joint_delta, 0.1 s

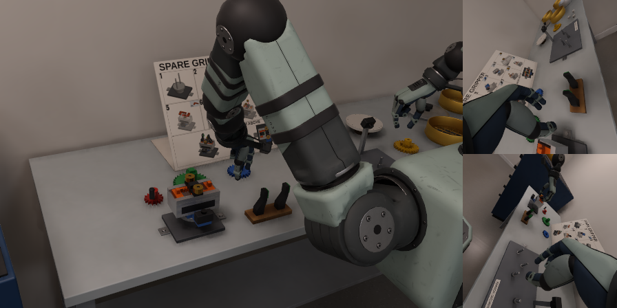R joints 160 64 28 111 45 -38 -100, 431 -281 1018, 0 -1 -100, 42 91 -1, 10, tips 12 23 104, 12 56 105, 5 37 62, -8 34 55. L joints 154 19 2 123 -13 -8 -52, 464 161 967, 0 -1 -100, -70 72 -1, 34, tips 12 -16 105, 20 -62 105, 5 -62 105, -8 -34 55. Torso joints 692. Base. Camera -292 611 1520, 75 -42 -51, -46 -89 6

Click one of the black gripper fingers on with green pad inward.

Rt500500500i500500500m500500500r500500500 L505457536534543582623501t500499500i500500500m500500500r500500500 B500500500
